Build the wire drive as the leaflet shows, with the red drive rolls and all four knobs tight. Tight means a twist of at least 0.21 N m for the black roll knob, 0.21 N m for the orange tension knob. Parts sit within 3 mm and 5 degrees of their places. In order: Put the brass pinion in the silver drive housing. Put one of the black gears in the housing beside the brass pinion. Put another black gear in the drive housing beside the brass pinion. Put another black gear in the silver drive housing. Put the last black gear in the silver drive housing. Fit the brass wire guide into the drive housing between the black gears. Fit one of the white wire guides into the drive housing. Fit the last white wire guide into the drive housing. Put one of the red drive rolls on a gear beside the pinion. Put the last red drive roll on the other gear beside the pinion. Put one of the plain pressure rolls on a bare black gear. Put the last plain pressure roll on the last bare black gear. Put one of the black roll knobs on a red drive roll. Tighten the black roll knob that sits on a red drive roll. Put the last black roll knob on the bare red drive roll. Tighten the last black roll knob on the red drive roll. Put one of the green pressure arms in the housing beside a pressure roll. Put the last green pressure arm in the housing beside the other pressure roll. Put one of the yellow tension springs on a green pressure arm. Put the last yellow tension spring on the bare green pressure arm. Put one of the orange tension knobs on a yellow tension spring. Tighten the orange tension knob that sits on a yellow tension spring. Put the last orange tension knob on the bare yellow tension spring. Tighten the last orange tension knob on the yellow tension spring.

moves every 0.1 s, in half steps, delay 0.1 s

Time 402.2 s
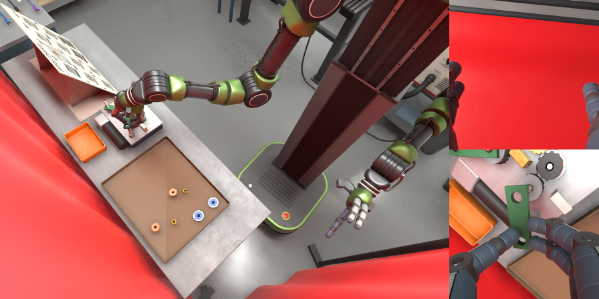C565 R434720377473596501596527504008t500486644i512512645m488511645e544697401 L600698282434493426495600495126t500575645i512426647m488426647e702667380

R503522499t500519490i500490497m500490497
R502532501
R502540501
R502540501
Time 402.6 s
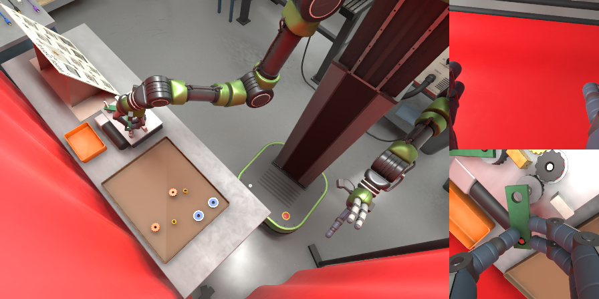C565 R434725377472596502596528505009t500487644i512513646m488512645e546698401 L600698282434493426495600495126t500575645i512426647m488426647e702667380

R500530500
R501524498
R500518500
R502512501
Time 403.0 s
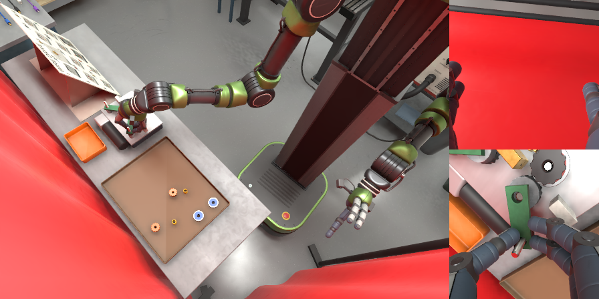C565 R434730377472596502596528505009t500487644i512513646m488512646e547698401 L600698282434493426495600495126t500575645i512426647m488426647e702667380

R502504501
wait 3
Rt500515493i500491497m500491497
Rt500505498i500497499m500497499
Rt500499500i500501500m500501500
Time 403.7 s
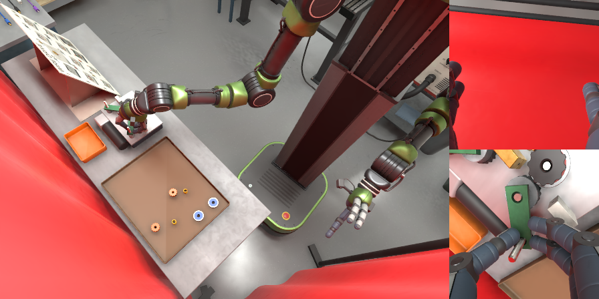C565 R434730377472596502596528505009t500487644i512513646m488512646e547698401 L600698282434493426495600495126t500575645i512426647m488426647e702667380

Rt500498500i500502500m500502500
Rt500496500i500503500m500504500
Rt500496500i500504500m500505500
Rt500496500i500506500m500505500
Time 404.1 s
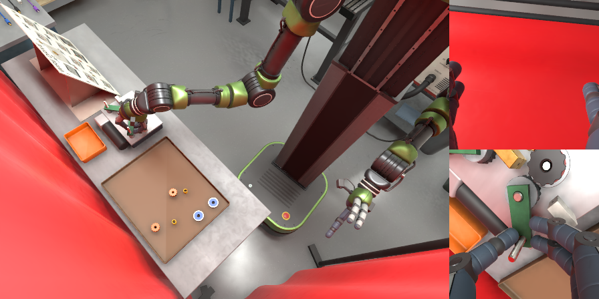C565 R434730377472596502596528505014t500484644i512515646m488515646e547698401 L600698282434493426495600495126t500575645i512426647m488426647e702667380

Rt500496501m500504500
Rm500503501
Rt500497502
Rt500498501
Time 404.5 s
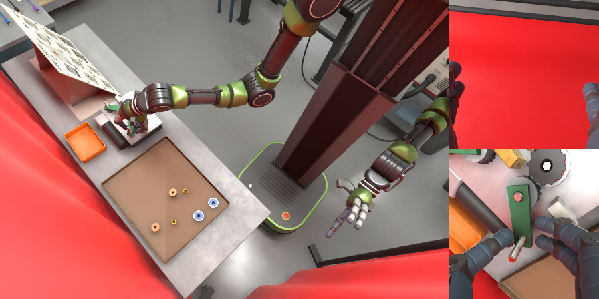C565 R434730377472596502596528505025t500478646i512520646m488521647e547698401 L600698282434493426495600495126t500575645i512426647m488426647e702667380

Rm500501500
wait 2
R502480501
R503460497
R516438485501504498500
R534436465499510496500
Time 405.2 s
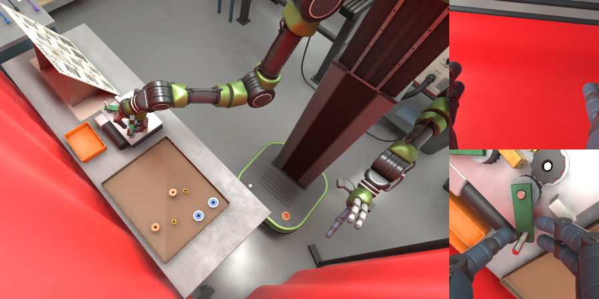C565 R434725376472596502596528504026t500478646i512520646m488521646e546698401 L600698282434493426495600495126t500575645i512426647m488426647e702667380

R557458442499516491500
R575488423498522489500
R585512412499526485500
R587520408498528487500
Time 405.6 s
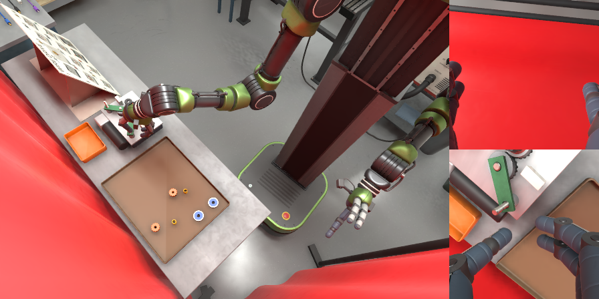C565 R446721364478598504597522493026t500478646i512520646m488521646e548698398 L600698282434493426495600495126t500575645i512426647m488426647e702667380

R587520408497528486500
R587520408497526486500
R589520409495526485500
R589522409495526485500
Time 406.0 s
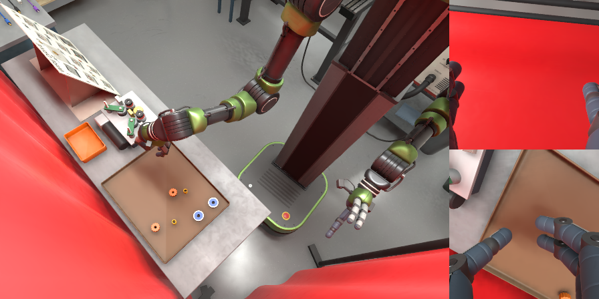C565 R461725348487599505596514477026t500478646i512520646m488521646e549698393 L600698282434493426495600495126t500575645i512426647m488426647e702667380

R588522411494526487500
R586522410494526487500
R586522410492526487500
R582522415492524487500
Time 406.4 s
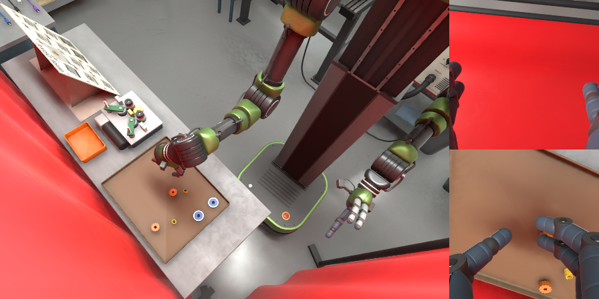C565 R476729332494600503592506462026t500478646i512520646m488521646e549697388 L600698282434493426495600495126t500575645i512426647m488426647e702667380

R564526434493520489500
R545530457496514492500
R523524478
hold
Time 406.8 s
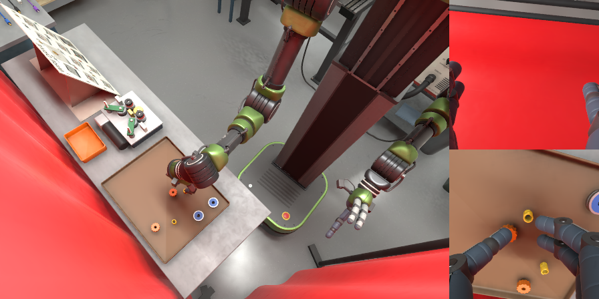C565 R485734323499600500588501453026t500478646i512520646m488521646e549696384 L600698282434493426495600495126t500575645i512426647m488426647e702667380

R503502499
hold
hold
R499520504t500502499m500499500
R496538505t500509497i500494499m500494498
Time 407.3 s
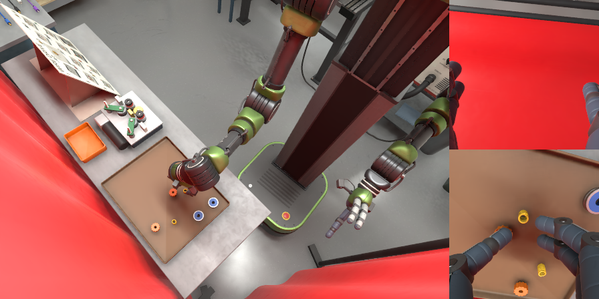C565 R485735323500600500588500453025t500478645i512520646m488521646e549696383 L600698282434493426495600495126t500575645i512426647m488426647e702667380

R496554505500502500500t500503499i500499500m500498499
R498554506t500509497i500493498m500493498
R499546504t500499501i500499500m500500501
R501536503t500506498i500494498m500495499
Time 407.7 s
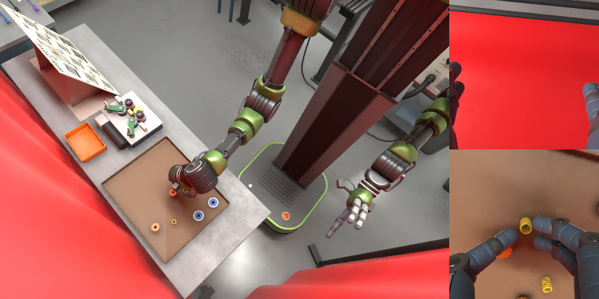C565 R485744323500600500588500452013t500486643i512515645m488516645e550696385 L600698282434493426495600495126t500575645i512426647m488426647e702667380

R502520501t500495503i500503502m500503502
Rt500495502
hold
hold
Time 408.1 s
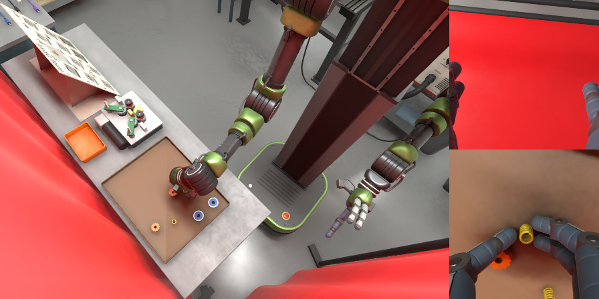C565 R485747323500600500588500452020t500481645i512518647m488518647e550696385 L600698282434493426495600495126t500575645i512426647m488426647e702667380

Ri500501500
Rt500504500i500495500m500495500
Rt500505500i500494500m500494500
Rt500505500
Rt500505500i500494500m500494500
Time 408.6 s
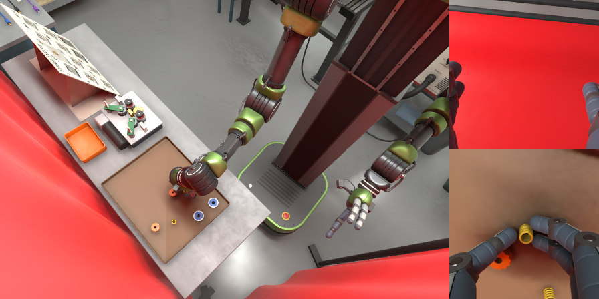C565 R485747323500600500588500452012t500485645i512513647m488514647e550696385 L600698282434493426495600495126t500575645i512426647m488426647e702667380

Rt500505500i500494500m500494500
Rt500505500i500494500m500494500
Rt500501499i500498499m500498499
Rt500504498i500497498m500496498
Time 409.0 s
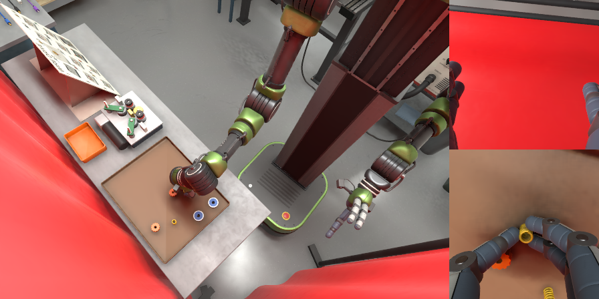C565 R485746323500600500588500452006t500487646i512510648m488510648e550696385 L600698282434493426495600495126t500575645i512426647m488426647e702667380

Rt500507497i500494497m500494497
Rt500509496i500493497m500493497
R499498502
R499486502m500493497
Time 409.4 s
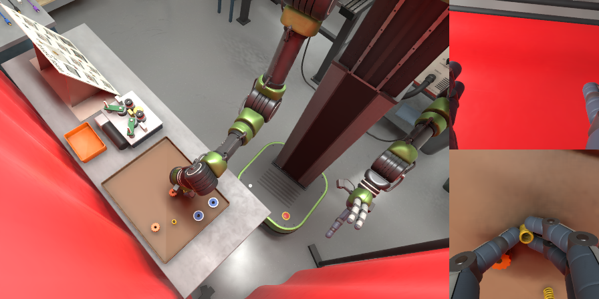C565 R485747323500600500588500452004t500489645i512509647m488510647e550696385 L600698282434493426495600495126t500575645i512426647m488426647e702667380

R499472504
R483456517i500493497
R464448536499500497500
R440448559499502497500
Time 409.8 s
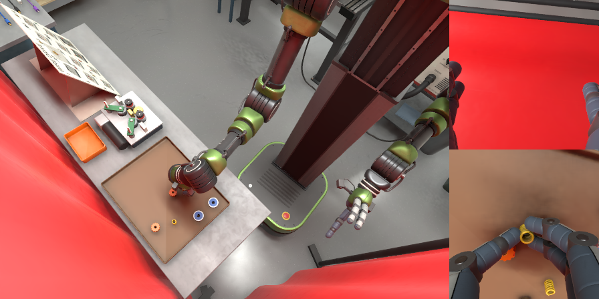C565 R482741326500600500588500452004t500489645i512509647m488510647e549696385 L600698282434493426495600495126t500575645i512426647m488426647e702667380

R424452574
R416456584499502497500
R413456587
R413456587
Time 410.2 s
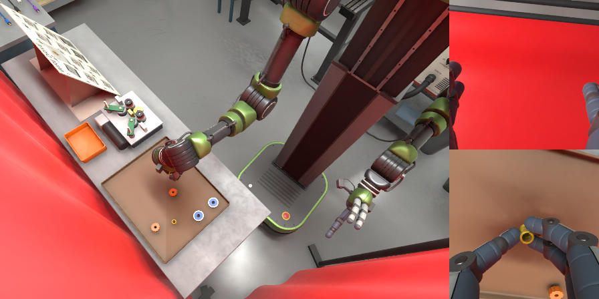C565 R469733339502600499587498451004t500489645i512509646m488510647e545696388 L600698282433493426495600495126t500575645i512426647m488426647e702667380

R411456587500502500500
R412458585
R414458586498502499500
R414458586499502497500
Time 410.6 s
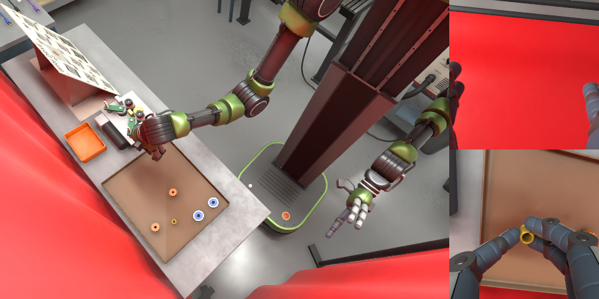C565 R453726353503600498587497450004t500489645i512509646m488510647e537694389 L600698282433493426495600495126t500575645i512426647m488426647e702667380

R413456587
R414458586501502498500
R419462581500502500500
R434478565500502500500
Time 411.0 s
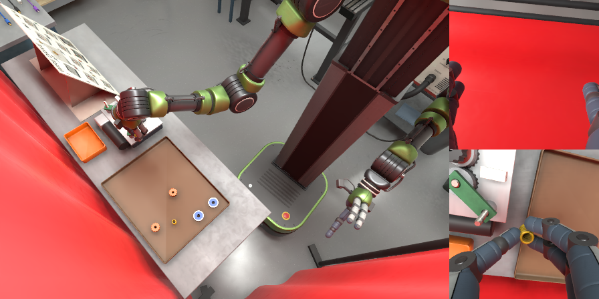C565 R438719368505600498586495449004t500489645i512509646m488510647e526690391 L600698282433493426495600495126t500575645i512426647m488426647e702667380

R453496547
R476506525
hold
R501500503
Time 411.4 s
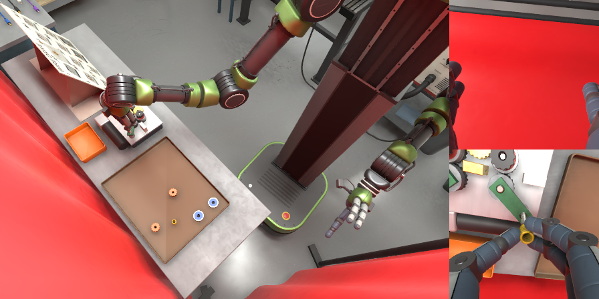C565 R431719374505600498586495449004t500489645i512509646m488510647e522688392 L600698282434493426495600495126t500575645i512426647m488426647e702667380

hold
hold
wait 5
R504502499
R504508499
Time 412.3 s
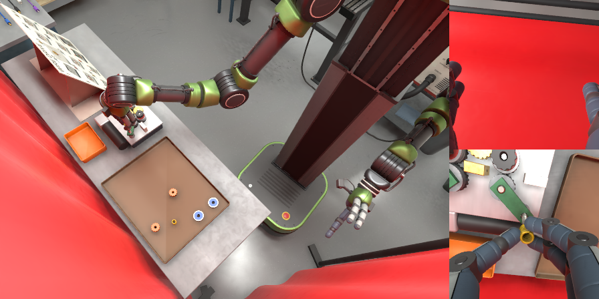C565 R432719374504600498586495449004t500489645i512509646m488510647e522688392 L600698282434493426495600495126t500575645i512426647m488426647e702667380

R504512501
R502512501t500507498m500492497
hold
R502502501
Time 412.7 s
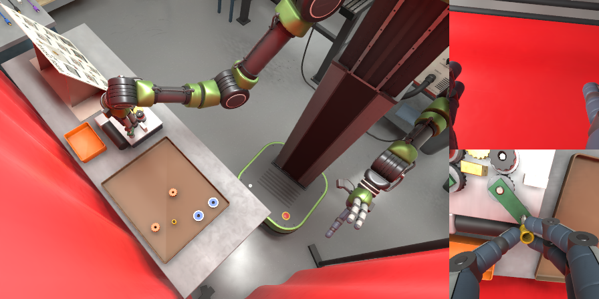C565 R432721374505600498586495449004t500489645i512509646m488510647e523689393 L600698282434493426495600495126t500575645i512426647m488426647e702667380

hold
hold
R502514501
R502532501
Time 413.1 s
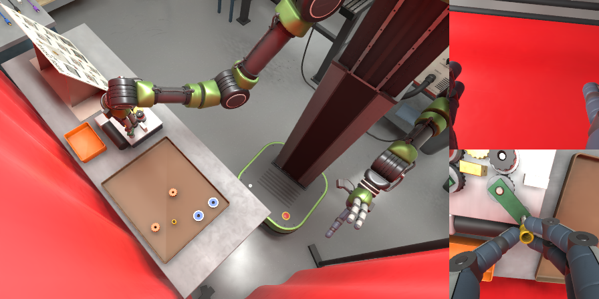C565 R432721374504600498586495449004t500488645i512509646m488509647e523689393 L600698282434493426495600495126t500575645i512426647m488426647e702667380

R502542501
R502538501
R502524501
hold
